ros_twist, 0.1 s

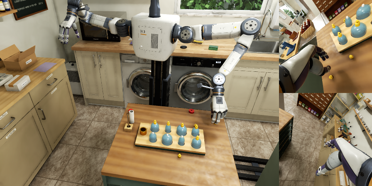R 378 -420 433, 0 0 -100, 100 0 0, 96, tips 15 -12 123, 21 106 124, 4 106 125, -13 107 122, -28 104 102. L 354 484 74, 0 0 -100, -94 -35 -1, 26, tips 15 -26 124, 24 -67 125, 6 -67 125, -10 -40 66, -21 -40 59. Base. Camera 1286 469 818, -75 -36 -55, -42 91 -2

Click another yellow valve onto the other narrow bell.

right_twist: {linear: {x: 0.000, y: 0.000, z: 0.000}, angular: {x: 0.00, y: 0.00, z: 0.00}}
right_gripper: {position: 0.096}
right_thumb: {thumb_x: 0.000, thumb_y: 0.000, thumb_z: 0.000}
right_index: {index_x: 0.000, index_y: 0.000, index_z: 0.000}
right_middle: {middle_x: 0.000, middle_y: 0.000, middle_z: 0.000}
right_ring: {ring_x: 0.000, ring_y: 0.000, ring_z: 0.000}
right_little: {little_x: 0.000, little_y: 0.000, little_z: 0.000}
left_twist: {linear: {x: -0.125, y: 0.036, z: -0.086}, angular: {x: 0.00, y: 0.00, z: 0.00}}
left_gripper: {position: 0.026}
left_thumb: {thumb_x: 0.000, thumb_y: 0.000, thumb_z: 0.000}
left_index: {index_x: 0.000, index_y: 0.000, index_z: 0.000}
left_middle: {middle_x: 0.000, middle_y: 0.000, middle_z: 0.000}
left_ring: {ring_x: 0.000, ring_y: 0.000, ring_z: 0.000}
left_little: {little_x: 0.005, little_y: 0.011, little_z: 0.014}
cmd_vel: {linear: {x: 0.000, y: 0.000}, angular: {z: 0.00}}
